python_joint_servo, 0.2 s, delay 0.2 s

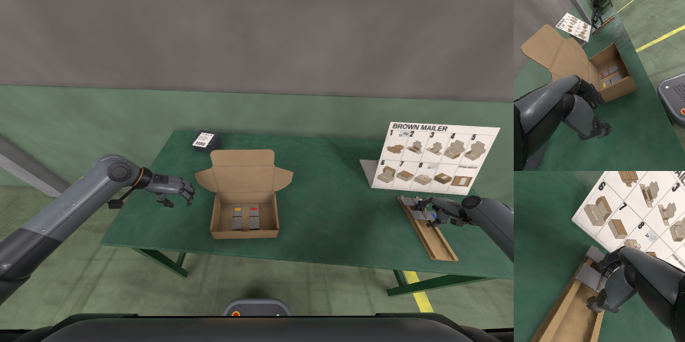R joints -7 67 -2 69 87 -39 -26, 445 -680 26, 0 0 -100, 100 -8 0, 53, tips 16 12 124, 27 81 125, 6 81 125, -13 40 67. L joints -2 63 -4 123 89 -73 -45, 439 269 144, 0 0 -100, -28 96 0, 40, tips 16 -18 124, 26 -75 125, 6 -75 124, -15 -75 121. Torso joints 765. Base. Head 0 49. Camera 128 0 667, 66 0 -75, 0 -100 0
right.servo_j([-0.128, 1.167, -0.032, 1.205, 1.526, -0.676, -0.460])
right.gripper.move(0.053)
right.move_thumb(0.016, 0.012, 0.124)
right.move_index(0.027, 0.081, 0.125)
right.move_middle(0.006, 0.081, 0.125)
right.move_ring(-0.013, 0.040, 0.067)
left.servo_j([-0.043, 1.093, -0.072, 2.151, 1.555, -1.266, -0.784])
left.gripper.move(0.040)
left.move_thumb(0.016, -0.018, 0.124)
left.move_index(0.026, -0.075, 0.125)
left.move_middle(0.006, -0.075, 0.124)
left.move_ring(-0.015, -0.075, 0.121)
torso.move(0.765)
base.move(0.000, 0.000, 0.000)
head.move(-0.002, 0.852)

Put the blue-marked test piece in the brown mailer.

right.servo_j([-0.123, 1.166, -0.035, 1.201, 1.525, -0.678, -0.461])
right.gripper.move(0.045)
right.move_thumb(0.016, 0.017, 0.124)
right.move_index(0.027, 0.080, 0.125)
right.move_middle(0.006, 0.081, 0.124)
right.move_ring(-0.013, 0.041, 0.066)
left.gripper.move(0.041)
left.move_thumb(0.017, -0.018, 0.124)
left.move_middle(0.006, -0.076, 0.125)
head.move(-0.005, 0.854)
